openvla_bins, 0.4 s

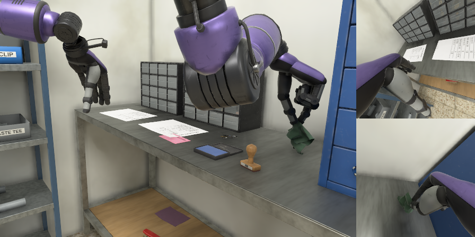R 424 0 970, 4 98 22, 100 -4 0, 0, tips 27 72 216, 29 96 218, 12 79 110, -17 75 98, -39 74 89. L -351 -64 1175, -1 98 22, -11 21 -97, 168, tips 26 19 216, 37 -182 218, 7 -183 219, -22 -184 213, -49 -181 180. Camera 1207, 1 -98 -22

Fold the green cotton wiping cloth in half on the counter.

109 133 129 128 132 106 0 128 128 128 128 128 128 128 128 128 128 128 128 128 128 128 128 128 128 128 128 128 255 128 128 128 128 128 128 128 128 128 128 128 128 128 128 128
